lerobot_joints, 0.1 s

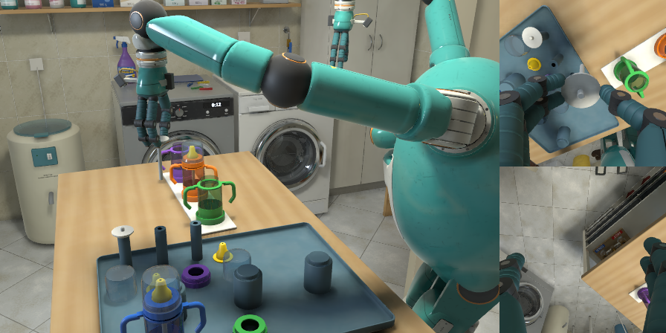R joints 0 136 38 107 138 -92 -51, 336 -284 337, 0 0 -100, 0 100 0, 126, tips 0 -75 146, 12 74 147, -12 74 147. L joints 107 57 -68 43 -89 109 -75, 597 367 268, -1 0 -100, 9 -100 0, 36, tips 0 27 145, 12 -27 146, -12 -27 146. Torso joints 468. Base. Camera 87 1192 580, 32 -87 -37, -94 -35 0
{"right_j1.pos": -0.1, "right_j2.pos": 135.8, "right_j3.pos": 38.2, "right_j4.pos": 106.9, "right_j5.pos": 138.2, "right_j6.pos": -92.2, "right_j7.pos": -51.1, "right_grip.pos": 100, "right_thumb_x.pos": 0.0, "right_thumb_y.pos": -74.9, "right_thumb_z.pos": 145.6, "right_index_x.pos": 11.5, "right_index_y.pos": 73.6, "right_index_z.pos": 146.7, "right_middle_x.pos": -11.5, "right_middle_y.pos": 73.6, "right_middle_z.pos": 146.7, "left_j1.pos": 106.9, "left_j2.pos": 57.4, "left_j3.pos": -67.7, "left_j4.pos": 43.4, "left_j5.pos": -88.9, "left_j6.pos": 108.7, "left_j7.pos": -74.6, "left_grip.pos": 29, "left_thumb_x.pos": 0.0, "left_thumb_y.pos": 26.6, "left_thumb_z.pos": 145.0, "left_index_x.pos": 11.5, "left_index_y.pos": -26.6, "left_index_z.pos": 146.1, "left_middle_x.pos": -11.5, "left_middle_y.pos": -27.3, "left_middle_z.pos": 146.3, "t1.pos": 468.1, "forward.pos": 0.0, "left.pos": 0.0, "turn_left.pos": 0.0}

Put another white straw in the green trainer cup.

{"right_j1.pos": 0.0, "right_j2.pos": 135.8, "right_j3.pos": 38.2, "right_j4.pos": 107.0, "right_j5.pos": 138.2, "right_j6.pos": -92.2, "right_j7.pos": -51.0, "right_grip.pos": 100, "right_thumb_x.pos": 0.0, "right_thumb_y.pos": -74.9, "right_thumb_z.pos": 145.6, "right_index_x.pos": 11.5, "right_index_y.pos": 73.6, "right_index_z.pos": 146.7, "right_middle_x.pos": -11.5, "right_middle_y.pos": 73.6, "right_middle_z.pos": 146.8, "left_j1.pos": 108.4, "left_j2.pos": 53.8, "left_j3.pos": -67.2, "left_j4.pos": 45.9, "left_j5.pos": -88.1, "left_j6.pos": 109.3, "left_j7.pos": -68.0, "left_grip.pos": 17, "left_thumb_x.pos": 0.0, "left_thumb_y.pos": 16.7, "left_thumb_z.pos": 142.4, "left_index_x.pos": 11.5, "left_index_y.pos": -19.2, "left_index_z.pos": 144.4, "left_middle_x.pos": -11.5, "left_middle_y.pos": -19.3, "left_middle_z.pos": 144.5, "t1.pos": 468.2, "forward.pos": 0.0, "left.pos": -0.2, "turn_left.pos": 0.0}
